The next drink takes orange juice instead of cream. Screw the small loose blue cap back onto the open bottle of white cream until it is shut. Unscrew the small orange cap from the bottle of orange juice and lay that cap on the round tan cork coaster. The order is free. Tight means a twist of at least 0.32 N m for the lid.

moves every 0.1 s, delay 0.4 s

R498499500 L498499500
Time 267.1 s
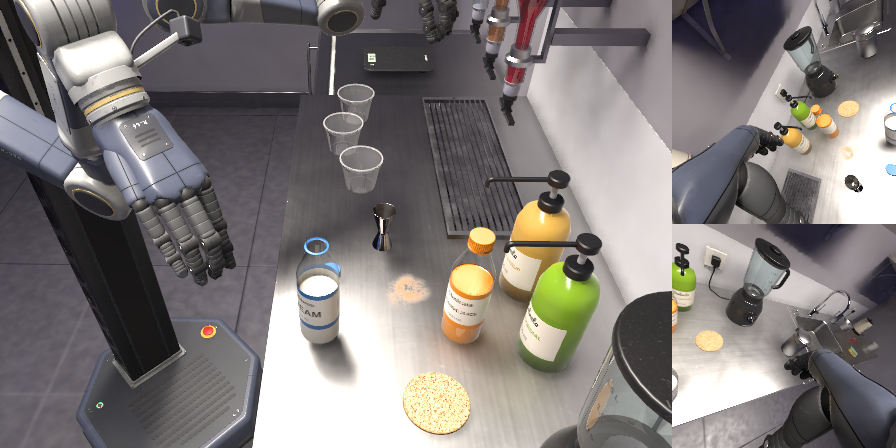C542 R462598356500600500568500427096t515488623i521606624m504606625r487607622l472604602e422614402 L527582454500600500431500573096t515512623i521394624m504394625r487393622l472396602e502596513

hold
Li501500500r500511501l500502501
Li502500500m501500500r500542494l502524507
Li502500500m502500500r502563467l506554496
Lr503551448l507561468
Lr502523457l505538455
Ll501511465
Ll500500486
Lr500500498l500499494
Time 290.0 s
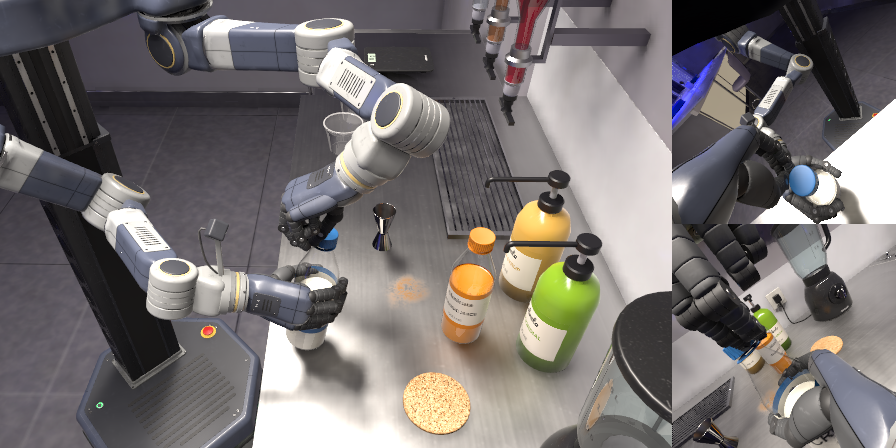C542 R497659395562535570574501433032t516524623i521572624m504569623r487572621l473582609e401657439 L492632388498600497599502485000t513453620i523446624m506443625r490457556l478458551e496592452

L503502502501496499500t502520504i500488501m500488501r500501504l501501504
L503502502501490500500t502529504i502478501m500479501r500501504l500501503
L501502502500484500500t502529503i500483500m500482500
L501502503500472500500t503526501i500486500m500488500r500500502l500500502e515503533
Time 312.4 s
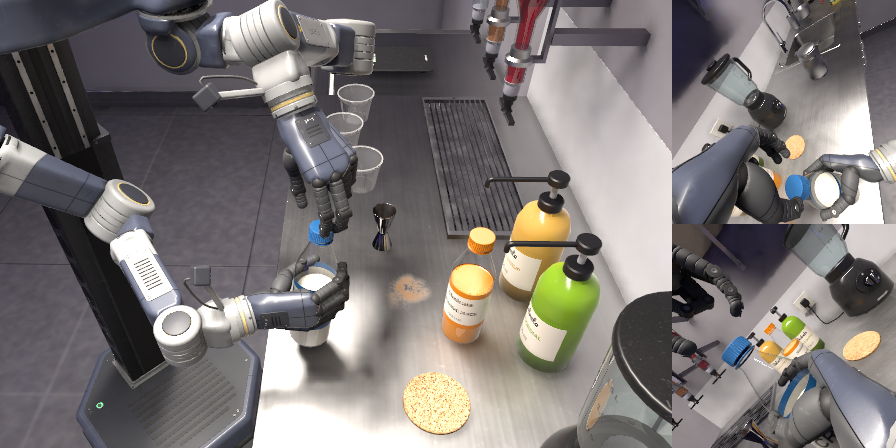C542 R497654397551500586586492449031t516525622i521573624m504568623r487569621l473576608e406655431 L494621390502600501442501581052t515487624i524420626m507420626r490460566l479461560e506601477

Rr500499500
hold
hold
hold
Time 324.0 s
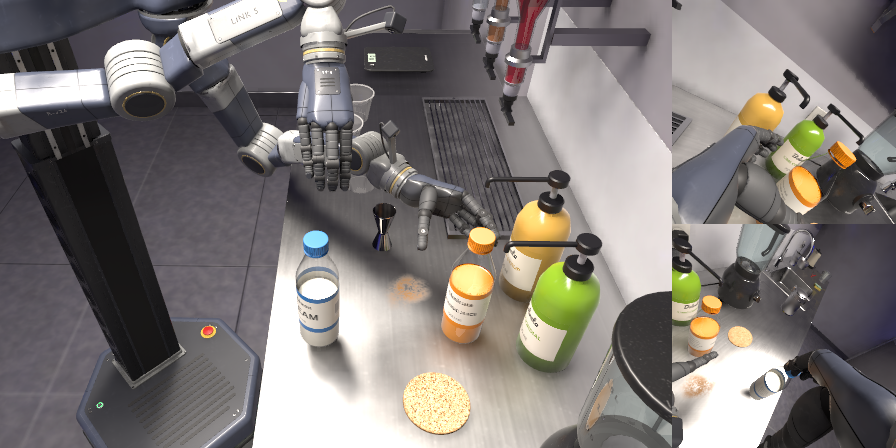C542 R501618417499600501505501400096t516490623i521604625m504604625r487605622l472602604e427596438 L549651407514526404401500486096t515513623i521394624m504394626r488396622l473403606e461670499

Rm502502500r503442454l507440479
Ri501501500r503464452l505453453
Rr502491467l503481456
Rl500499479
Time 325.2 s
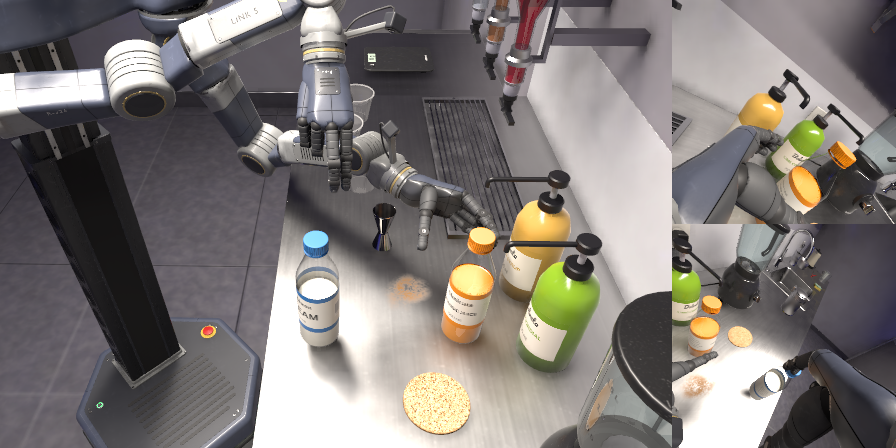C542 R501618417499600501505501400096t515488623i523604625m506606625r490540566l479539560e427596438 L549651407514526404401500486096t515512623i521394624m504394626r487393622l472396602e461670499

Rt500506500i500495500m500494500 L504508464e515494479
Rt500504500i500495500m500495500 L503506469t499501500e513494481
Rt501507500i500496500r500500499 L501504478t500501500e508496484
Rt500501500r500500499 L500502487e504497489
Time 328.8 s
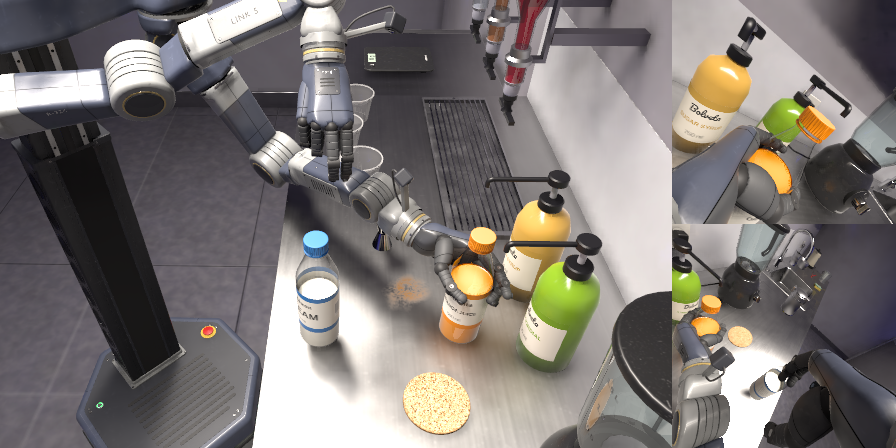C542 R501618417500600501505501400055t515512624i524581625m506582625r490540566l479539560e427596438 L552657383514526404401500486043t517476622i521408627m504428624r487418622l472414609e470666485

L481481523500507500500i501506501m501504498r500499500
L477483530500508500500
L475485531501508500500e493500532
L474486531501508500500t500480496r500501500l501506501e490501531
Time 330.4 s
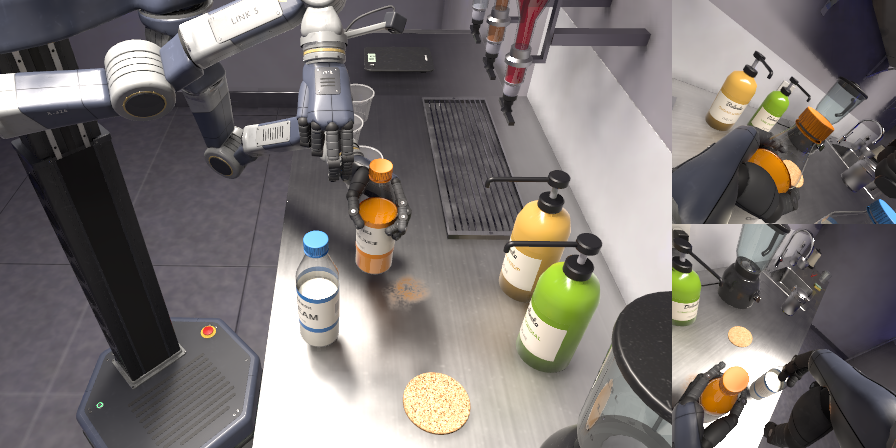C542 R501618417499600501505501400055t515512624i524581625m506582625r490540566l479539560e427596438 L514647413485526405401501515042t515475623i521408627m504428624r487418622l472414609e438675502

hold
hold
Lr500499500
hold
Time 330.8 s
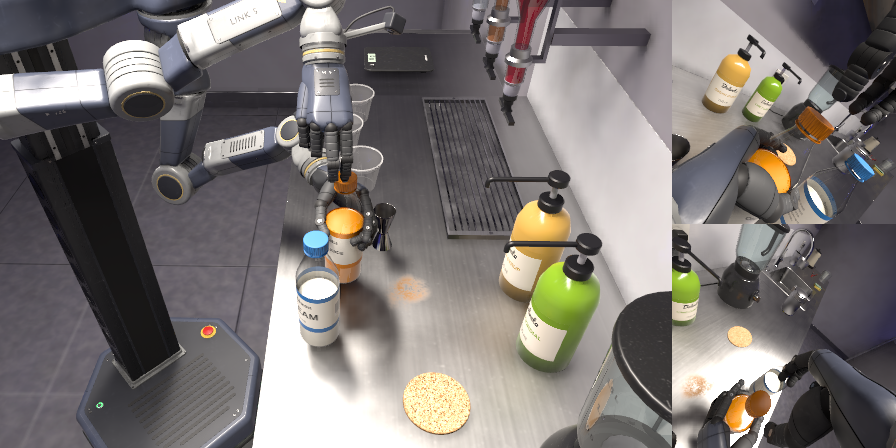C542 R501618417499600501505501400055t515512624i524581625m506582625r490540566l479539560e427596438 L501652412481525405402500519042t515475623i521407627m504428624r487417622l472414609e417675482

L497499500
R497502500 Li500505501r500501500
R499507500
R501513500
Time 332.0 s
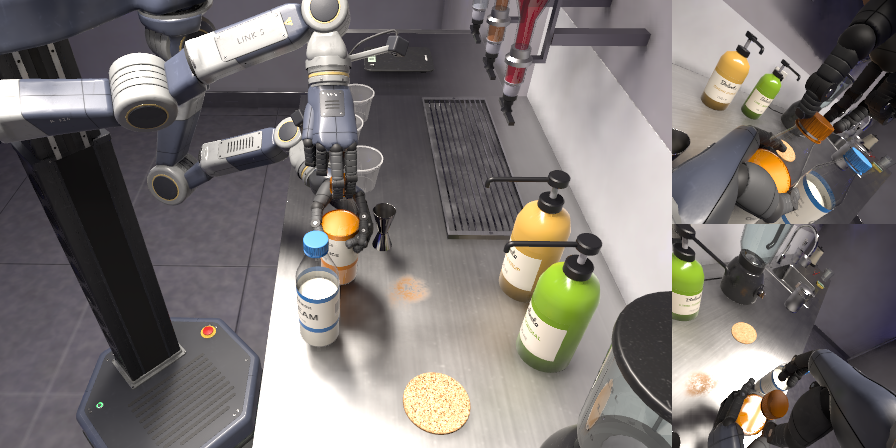C542 R503627417499600501505501400055t515512624i524581625m506582625r490540566l479539560e427602438 L500652412480526406402500520043t515475623i521406627m504428624r487417622l472414609e416675481

hold
Rt500503500i500497500m500497500 Lt501482496m499504499r500501500
Rt500512500i500488500m500488500
Ri500488500m500488500
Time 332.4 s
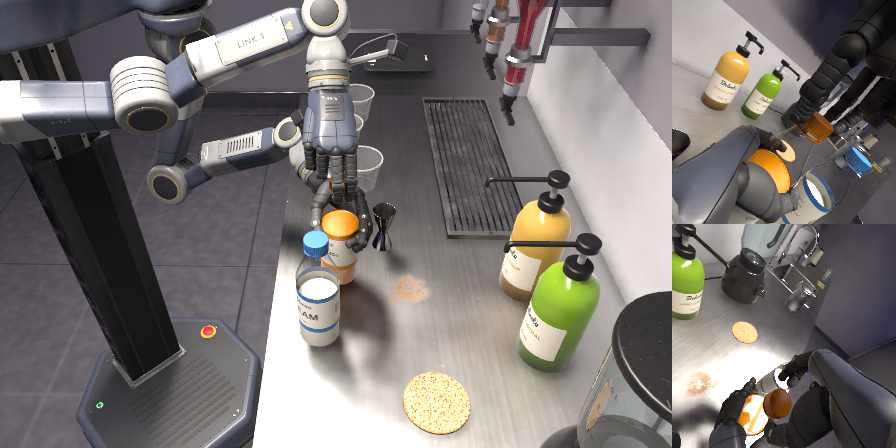C542 R503628417499600501505501400055t515512624i524581625m506582625r490540566l479539560e427603438 L500652412480526405402500520043t515475623i521406627m504428624r487418622l472414609e416675481

Rt500511500i500488500m500488500 Lt500482496r500499500l502505501
Rt500499500i500489500m500488500
Rt500505498i499498499m500499499r500500499l500500499
Rt502520495i499495498m500496497r500500497l500500498 Lr500501500l503506501
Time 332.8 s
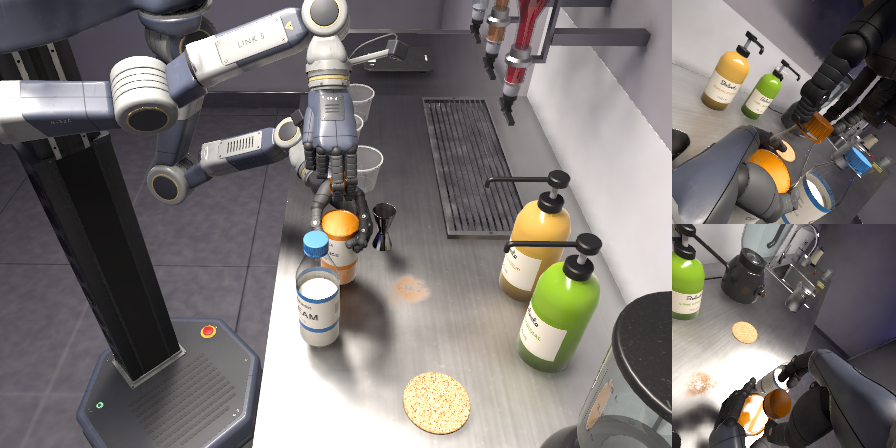C542 R503628417499600501505501400047t515515625i524577625m506578625r490540566l479539560e427603438 L500652412480526405402500520043t516475623i521407627m504428624r487418622l471414609e416675481

Rt503533489i498492496m500493495l500500497
R497499500500499499500i498488496m500489495r500500497
R498499500500494499500t503530489i498483495m499485494r500500497l501500497 Li499506501r500499500
R498499500500488500500t503529490i498482495r500500497
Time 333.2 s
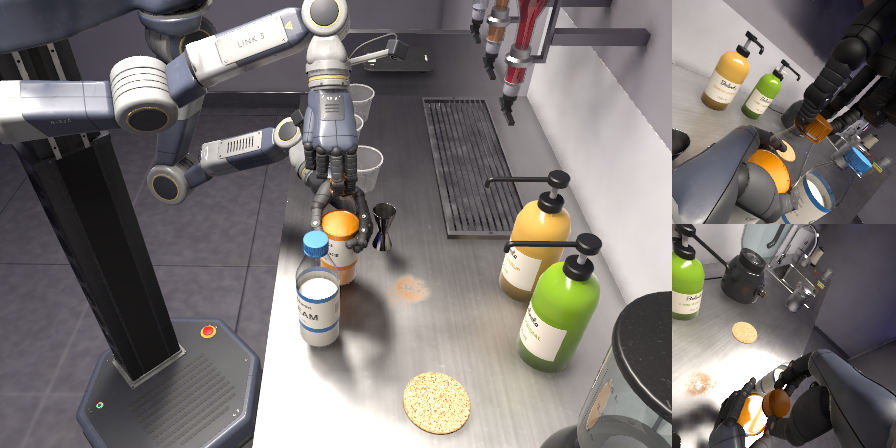C542 R503628417499600501505501400031t515520625i524565626m506565626r490540566l479539560e427603438 L500652412480526405402500520043t515475623i522407627m503428624r487417622l471414609e416675481

R498498499500482500500r500500497l501501498
R498499500500478500500m500486495r500500497l500500498 Lm501505498r500501500
R498499500500476500500
R498498500500475500500t497531489m501489496r500501497l500500498
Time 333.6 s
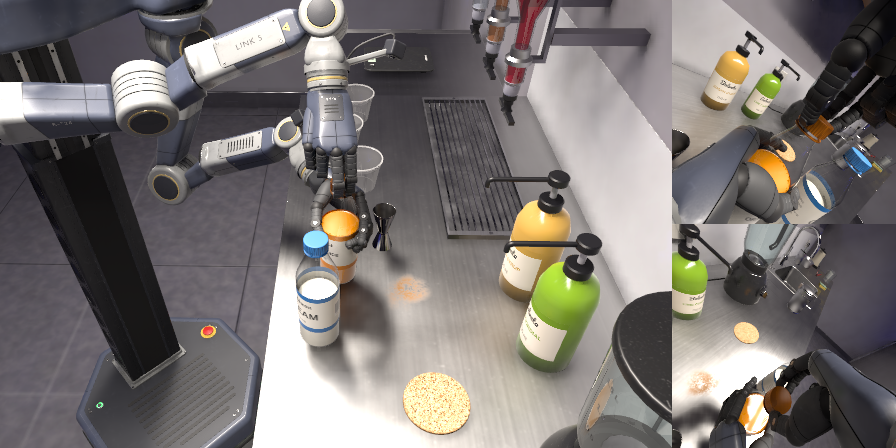C542 R503629417500600501509501400027t515526624i523568625m506568624r490540562l479539556e427605439 L500652412480527406402500520043t516475623i522407627m503428624r487418622l471414609e416675482

R498498500500475500500 Lr500499500
R498499500500477499500t490531489m501491496l500501499 L498499500500501499500
R498499501500485499500
Rt487530489m500491496r499501499l500501499 Lt498482496r500501500l503504501
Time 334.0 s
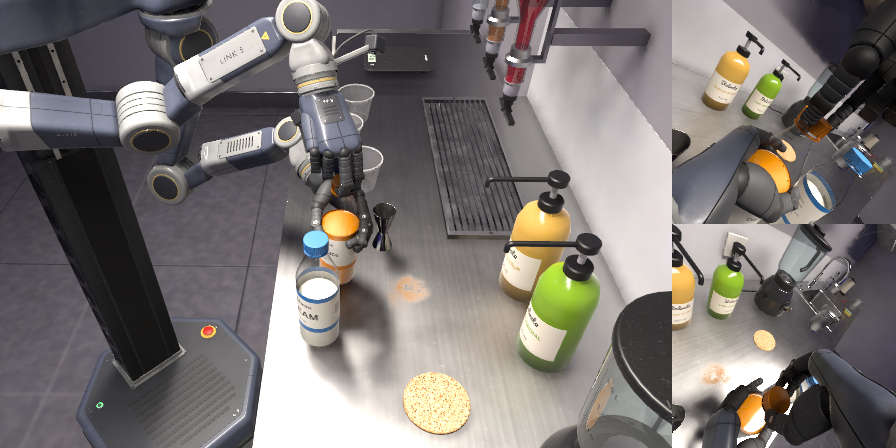C542 R503628417499600502539502408026t522525624i523567625m505564624r491540559l479539554e424616442 L500652412481527406402500520043t516475623i521406627m504428624r487418622l471415609e416675481

hold
R498499500
R498499499500498500500t497529489m500486494r500502499l500501499 Lr500499500
R498499499500492500500
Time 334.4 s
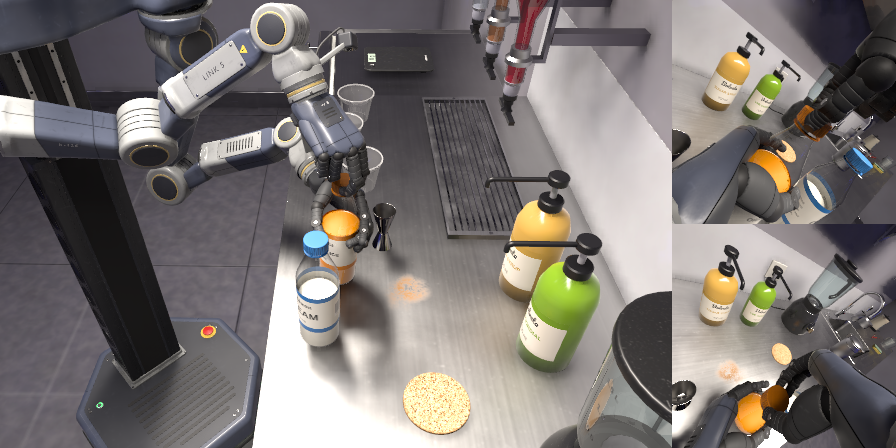C542 R503628417499600501564501423026t524525624i523568625m506564624r491541557l479540552e422623442 L500652412481526405402501520043t517475623i521406627m504428624r487417622l471415609e415675481

R497499499500483500500t503528490i498484495m500483493
R497499500500470501500 Lt500482496r500501500
R498498500500459501500
R498498499501454500500t504528490
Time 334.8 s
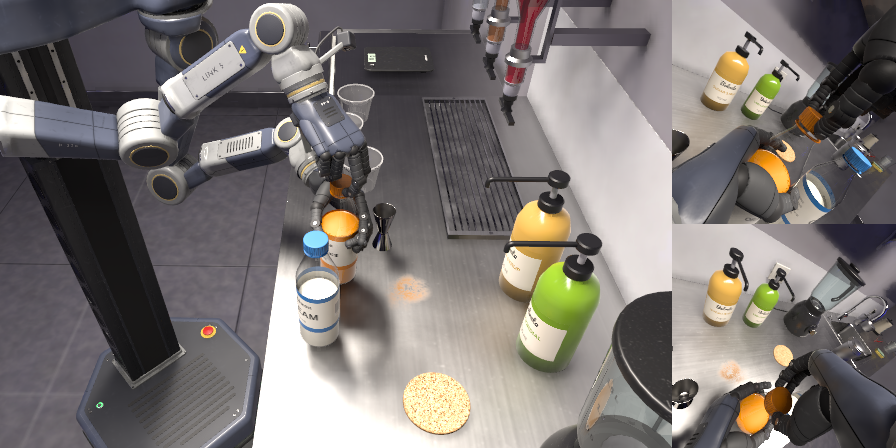C542 R503628417499600501566501425027t511526624i524567625m506568625r490542556l478541551e422623443 L500652412481527406402501520043t515475623i521406627m504428624r487418622l472413609e416675481

R498499499501453500500 Lr500499500
R497499499500453500500t505529490
R498498500500453500500
R498498500500453500500 L498498501r500501500
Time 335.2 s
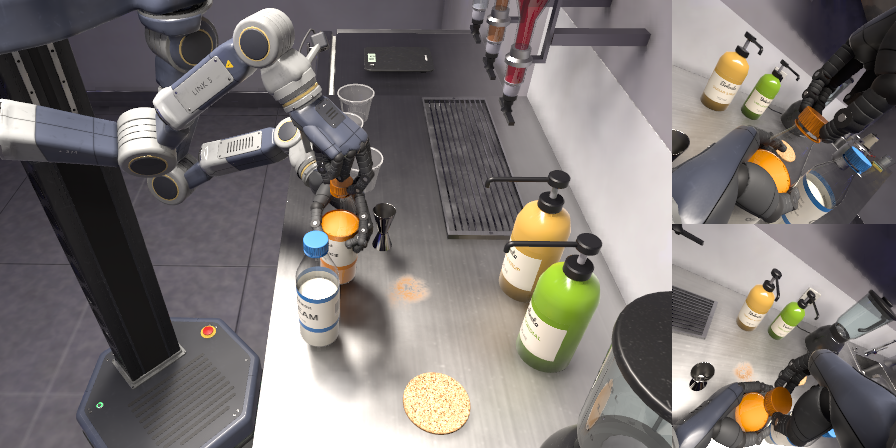C542 R503628417498600500591502458026t511526624i525567625m507568625r490543556l478542551e422626441 L500652412480527406402501521043t515475623i521406627m504428624r487418622l472414609e416675481

R497498499500453500500
R497498499500453500500
R498498499501454500500 Lr500499500
R498498500501460501500
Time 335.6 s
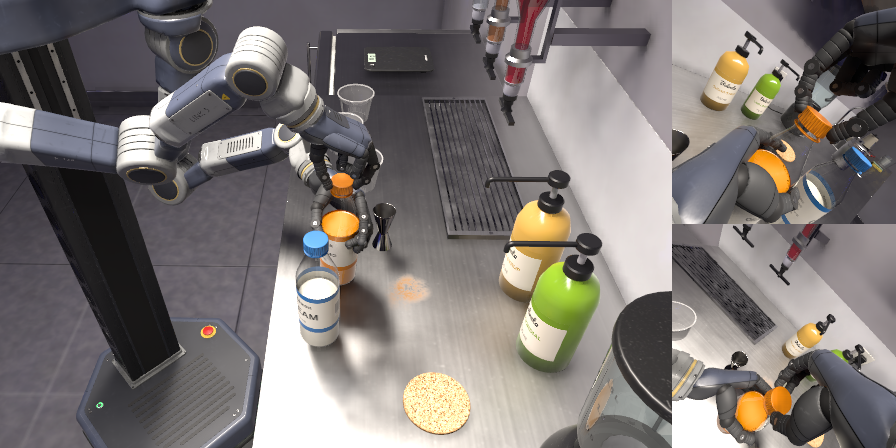C542 R503628417499600499596502527027t513526624i525567625m507568625r490543556l478542551e425624433 L500652411480526406402501520043t516475623i521406627m504428624r487417622l472414609e416675481

R497498499500468500500t504530489i497484495m499485494
R496498499500481500500 Lr500501500l503505501
hold
hold
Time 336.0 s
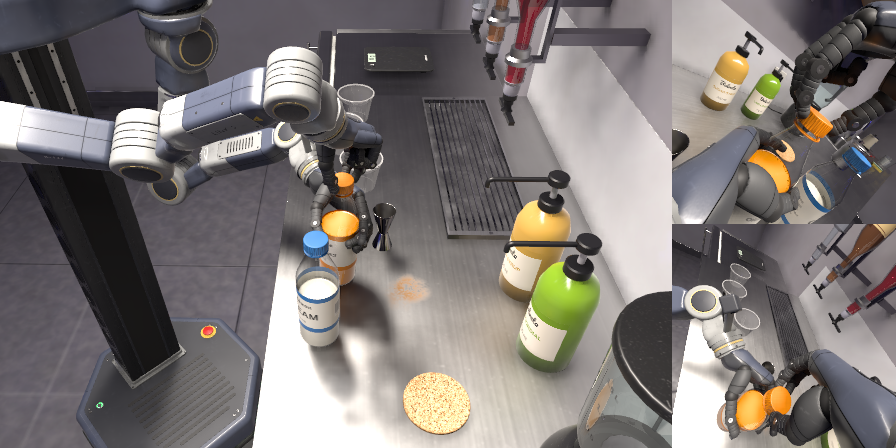C542 R503628418500600499556501583027t514525624i525567625m507567625r490543556l478542551e429612419 L500652411480526406402501520043t516475623i521406627m504428624r487418622l472414610e416675481

R497499500 Lr500499500
Rt502524492i497487496m500488495
R497499500499501499500t501510498i499495499m500495499
R497499500499503499500t500499500i500501500m500501500 Lr500501500
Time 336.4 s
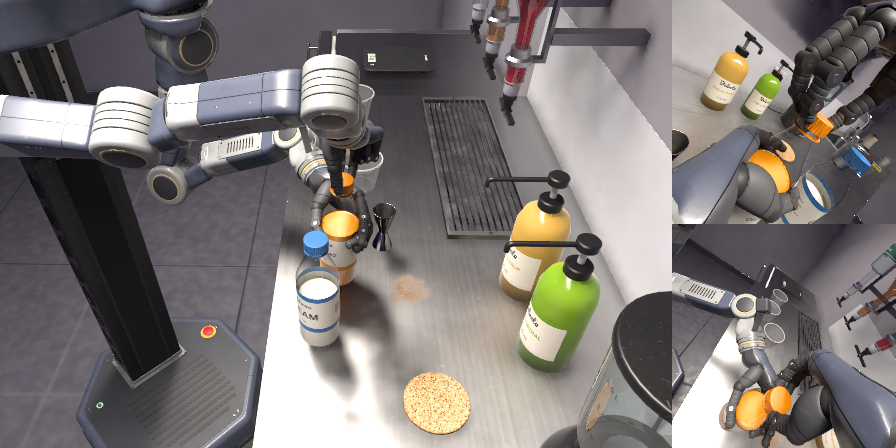C542 R503628418500600499529501596027t515525624i525567625m506567625r490543556l478542551e430599410 L500652411480526406402501521043t516475623i521406627m504428624r487418622l472414609e416675481

R497499500499509500500t500498500i500502500m500502500
R497499500500517500500t500498500i500503500m500503500
R498499500501529501500t500497500i500504500m500503500 Lr500499500
R498500500503540503500t500490500i500511500m500511500r500499502l500499501
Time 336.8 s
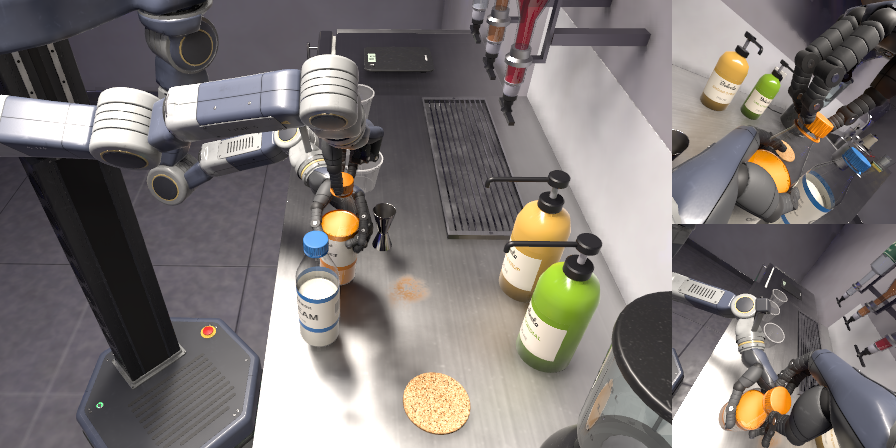C542 R503628418500600499529501596028t515525624i524567625m506567625r490543556l478542551e430601411 L500652411480526406402501521043t515475623i521406627m504428624r487417622l472414609e416675481

R498500500504545504500m500512500r500498506l501498505e493529528
R498499499505547503500i499507500m500507500r500498504l500499504e491525529 Lr500501500
R497498499505549502500i499502500r500497504l501499506e490523527
R497499499505549501500r500498504e488521526
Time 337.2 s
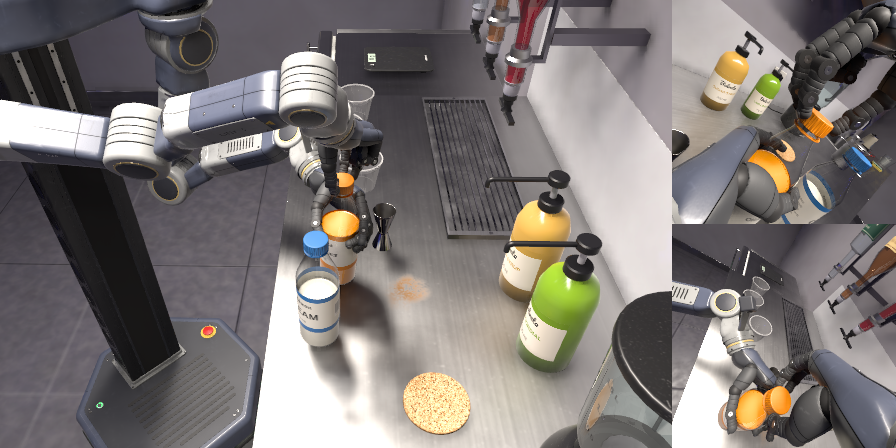C542 R503628417500600500554500584034t515522624i525571625m506571625r490543556l478542551e429611418 L500652412480526406402501521043t515475623i521406627m504428624r487418622l472414609e416675481

R497499500506548500500l501499504e488518524 Lr500499500
R497499500505548499500l500500502e488514523
R497500500504549498500r500501502
R497499501504549497500 Lt501482496r500501500
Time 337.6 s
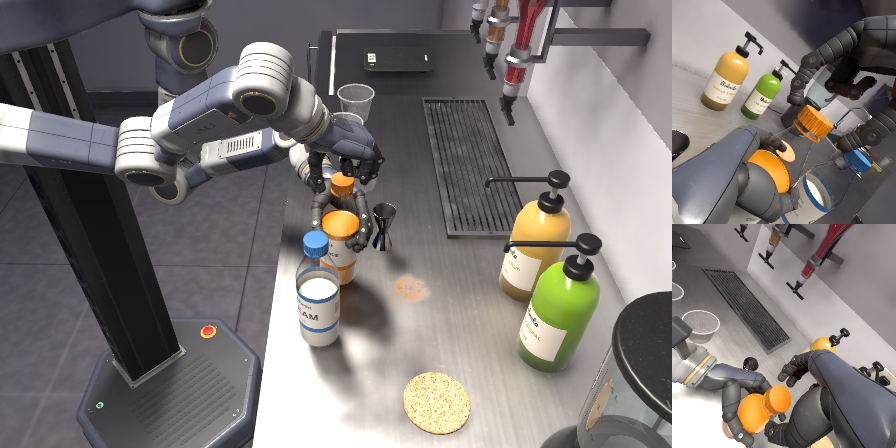C542 R503628417498600509596499529053t514513624i524581625m506581625r490540561l478540555e426623430 L500652412480526406402501521043t515475623i521406627m504428624r487418622l472414609e416675481

R497499501504549496500
R497499501503549495500
R497499502501549495500r500500501 Lr500499500
R497499503501548495500
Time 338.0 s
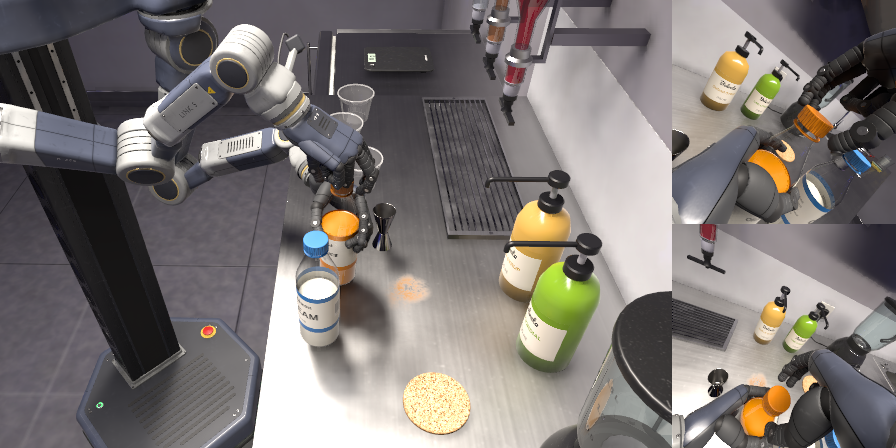C542 R503628417509598515590498457053t515512624i524581625m506581625r490539564l479539559e421630440 L500652412480526406402501521043t515475623i521406627m504428624r487417622l472414609e416675481

R497499502500542494500
R497499501499534494500 Lr500501500
R497499500499520496500
R498499500500507498500
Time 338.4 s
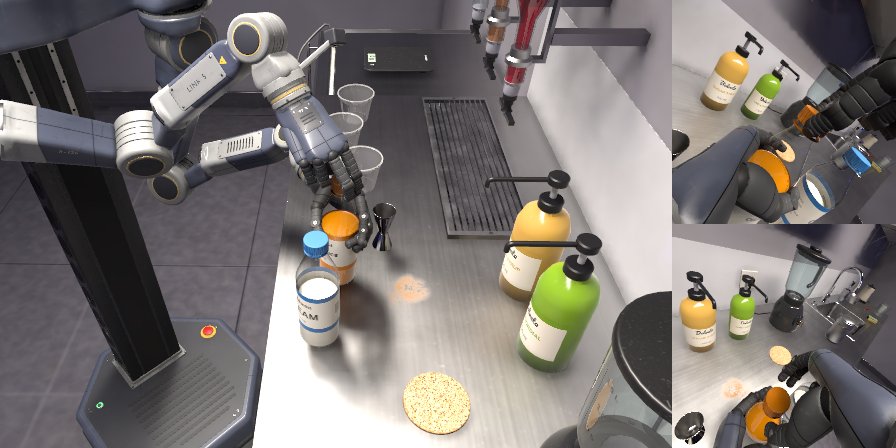C542 R502628417525597507537497407053t515512624i524581625m506581625r490540566l479539559e419629446 L500652412480526406402501521043t516475623i521406627m504428624r487418622l472414609e416675481

Lr500499500
hold
hold
Lr500501500
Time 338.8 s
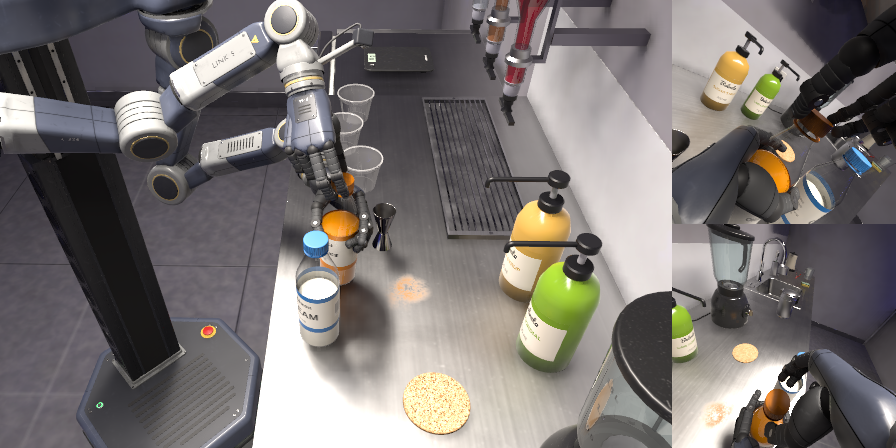C542 R502628417532594492489496401053t515512624i524581625m506581625r490540566l479539559e421622447 L500652412480526406402501521043t516475623i521406627m504428624r487417622l472414609e416675481

hold
R499499500
Lr500499500
hold
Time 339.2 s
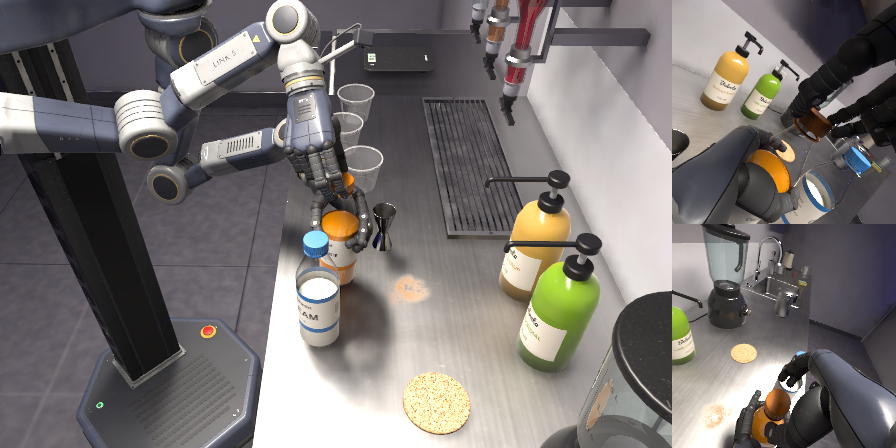C542 R502628417533594492486496401053t515512624i524581625m506581625r490540566l479539559e421621447 L500652412480526406402501521043t516475623i521406627m504428624r487417622l472414609e416675481

hold
R498500501t500507500i500493500m500493500 Lr500501500
Rt500512500i500488500m500488500
Rt500512500i500488500m500488500
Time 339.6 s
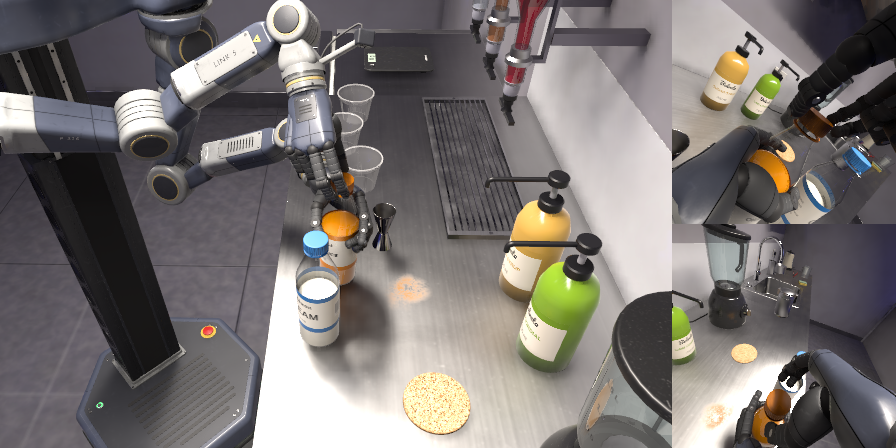C542 R502628417533594492487496401053t515512624i524581625m506581625r490540566l479539559e421621447 L500652412480526406402501521043t516475623i521406627m504428624r487418622l472414609e416675481

R498500500500499500500t500511500i500487500m500487500 Lr500499500
R498499499500492500500t500499500i500497500m500498500
R498499499500481500500t501511497i499496498m500497497r500500498l500500499e493517504
R499500498500468500500t502524492i498492496m500493495r500500497l500500497 Lr500501500
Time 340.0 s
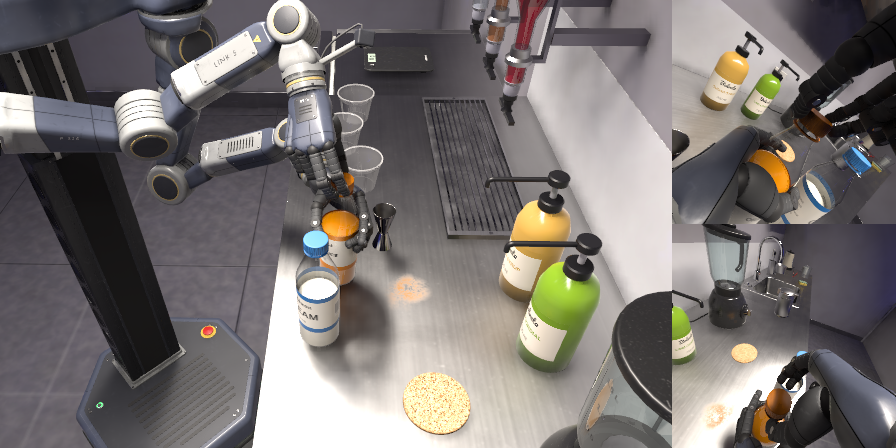C542 R503628417533594492487496401041t515518624i524574626m506575626r490540566l479539559e421621447 L500652412480526406402501521043t516475623i521406627m504428624r487418622l472414609e416675481

R499499497500458500500t503532489i498487496m499488495r500500497l501500497
R499498497500454500500t502529490i498486496r500500497
R499499497500453499500t502529490i498483495m500485495r500500497l501501498 Lt500482496r500499500
R500499497500453499500r500500497l500500498
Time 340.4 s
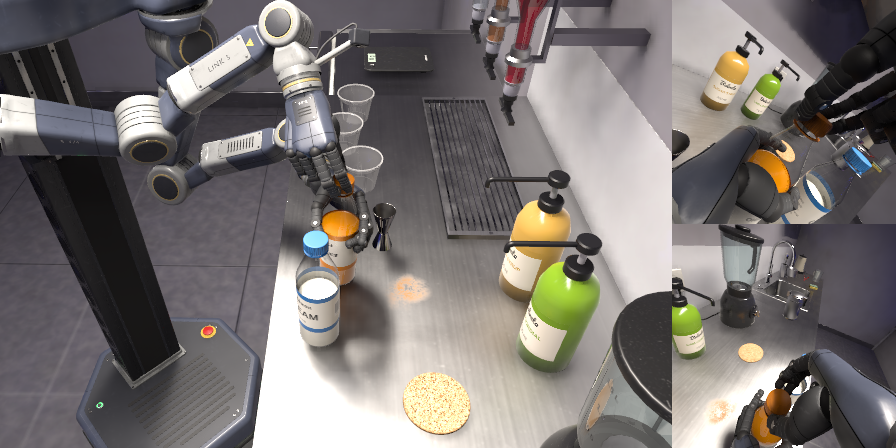C542 R503628417533594497501496400030t515522625i524567626m506567625r490540566l479539559e420625447 L500652412480526406402501521043t516475623i521406627m504428624r487417622l472414610e416675481

R501499498499453500500r500500497l500500498
R501498499500453500500t501530489r500500497l500500498 Lr500501500
R501499499501453500500e517481473
R501499500501452499500r500501498l500501498e518475470
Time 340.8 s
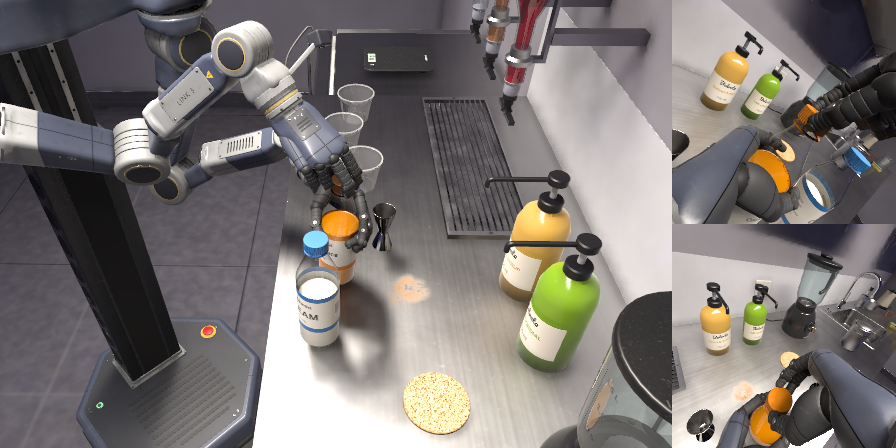C542 R503628417528594518562497422027t516525624i523568625m505567624r490540562l479540556e417634445 L500652412480526406402501521043t516475623i521406627m504428624r487418622l472414610e416675482

R501498501500453499500e517470465 Lr500499500l504505501
R501498501500457500500e515467463
R500499501501461500500r499501499l500501499e512465463
R499499502501467500500 Lt499482496r500501500l503505501
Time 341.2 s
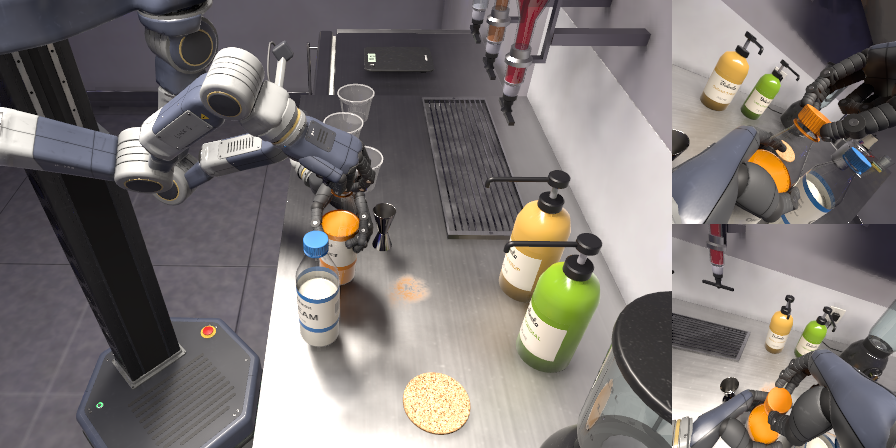C542 R503628417509594532598497481027t516525624i524568625m507567625r490540559l479540553e422630435 L500652412480526406402501521043t516475623i521406627m504428624r487418622l472414610e416675481

R499498502500474500500
R499498501500479500500r500501499
R498498501500485499500 Li501506501m500504498r500499500
R497499500500493499500
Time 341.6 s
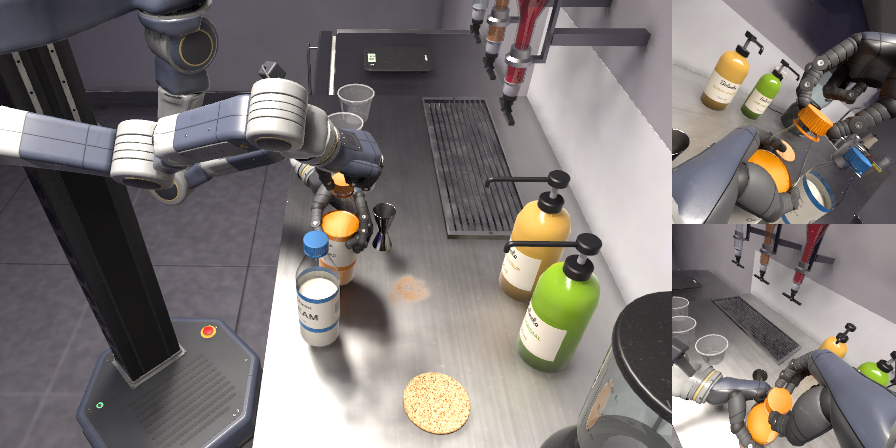C542 R504628417488594531590496544027t515525624i524567625m507567625r490541557l479541552e429617420 L500652412480526406402500521043t516475623i521406627m504428624r487417622l472413610e416675481

hold
Lr500501500l502506501
hold
R497498501
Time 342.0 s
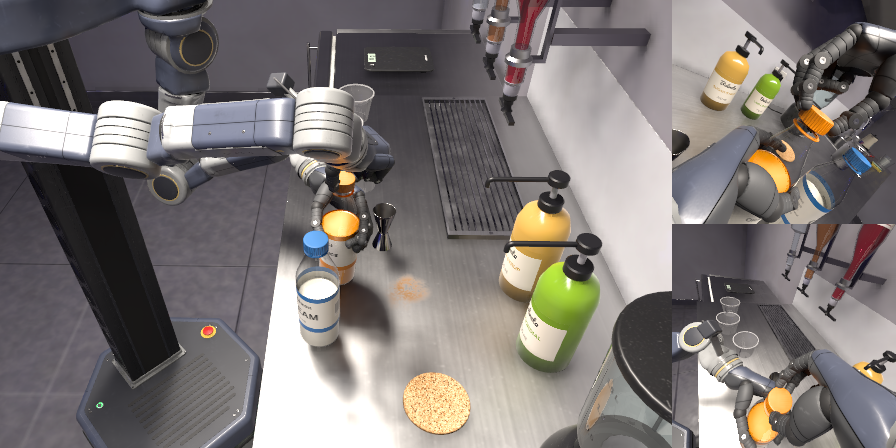C542 R504628418479594526572497570027t514525624i524567625m507567625r490542556l478542551e429602407 L500652412480526406402501521043t516475623i521406627m504428624r487418622l472413609e416675481

R497496500 Lt500483496r500499500
R497494500
R498493500
R498494500 Lr500501499
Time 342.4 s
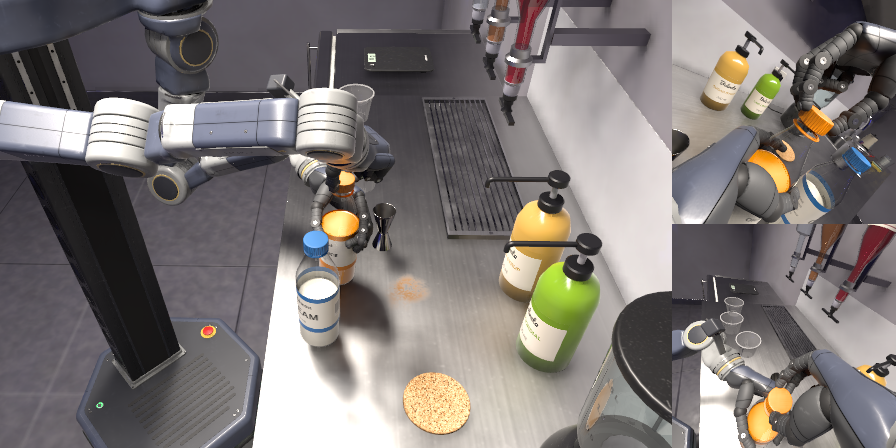C542 R504628417478594526569496572027t514525624i524567625m507567625r490542556l478542551e429601407 L500652412480526406402501521042t516475623i521407627m504428624r487418622l472414610e416675481

R497493500
R497494501
R497496501t505530489r500501500 Li500506501r500498500
hold
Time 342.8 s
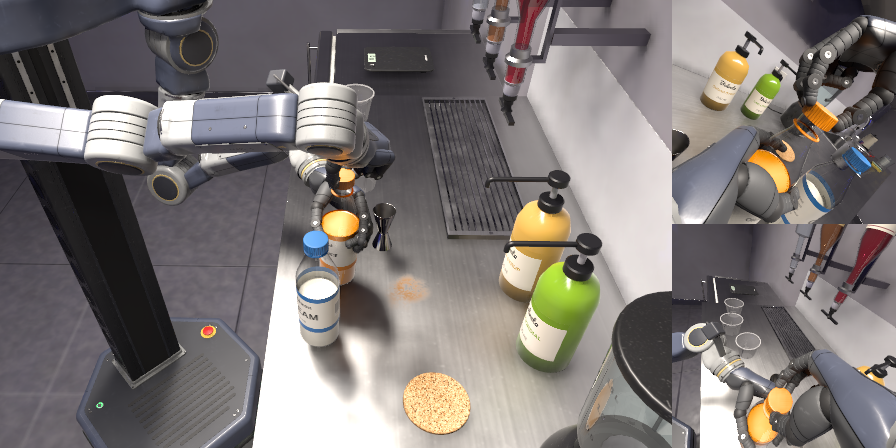C542 R504626417478594526569496572027t514525624i524567625m507567625r490542556l478542551e429600406 L500652412480526406402501521042t515475623i521407627m504428624r487417622l472414609e416675481

hold
Lt501483496m500504499r500502500
hold
hold
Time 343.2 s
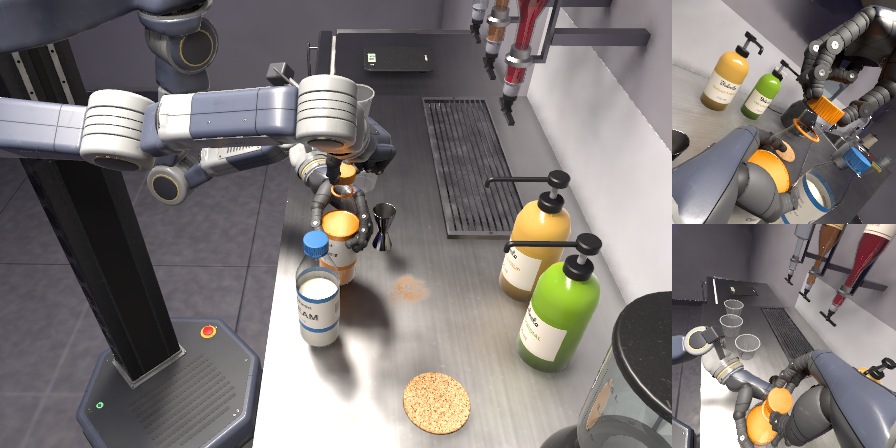C542 R504624417478594526569496572027t514525624i524567625m507567625r490542556l478542551e429598405 L500652412480526406402501521042t515475623i521407627m504428624r487418621l472414609e416675481

R496499501 Lr500499500
hold
hold
R497499500
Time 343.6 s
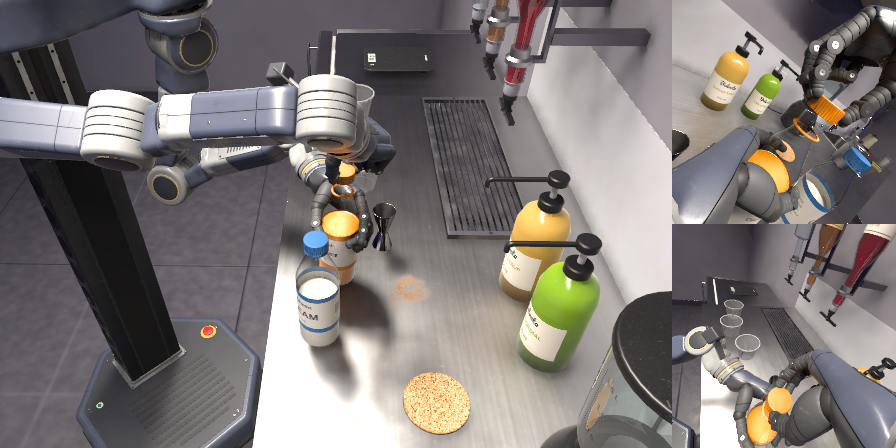C542 R504624417478594526569496572027t515525624i524567625m507567625r490543556l478542551e429598405 L500652412480526406402501521042t516475623i521407627m504428624r487418621l472414609e416675481

hold
R497496499
R497490499501501500500
R499486492501505500500 L503497499500499500500
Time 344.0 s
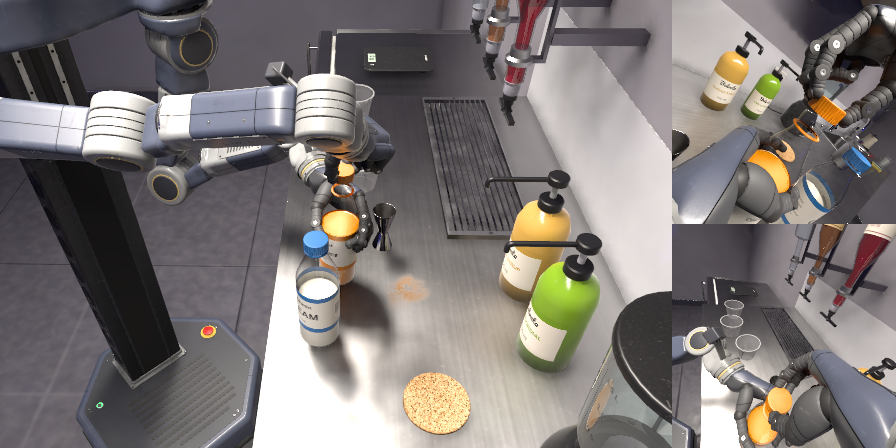C542 R504624418478594526569496572027t515525624i524567625m507567625r490543556l478542551e429599406 L500652412480526406402501521042t516475623i521407627m504428624r487417621l472414609e416675481

R502487481501511499500 L512495496500498500500
R506493467502517499500 L522493492501496500500
R512500456503523500500 L530491489501494500500
R517509451504528499500 L534491486500493500500
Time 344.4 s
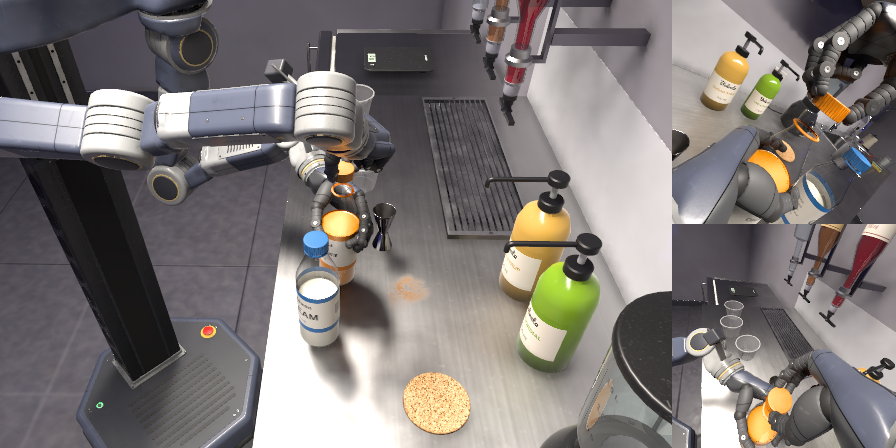C542 R504622417478594526570496572027t515525624i524567625m507567625r490543556l478542551e429597405 L500652412480526406402501521042t516475623i521407627m504428624r487417621l472414609e416675481

R518521452504531498500 L536492483500492499500
R518530455503533498500 L536493481500491499500
R519535459503533497500 L535495480500491499500
R518538463502533497500 L534498480500491499500
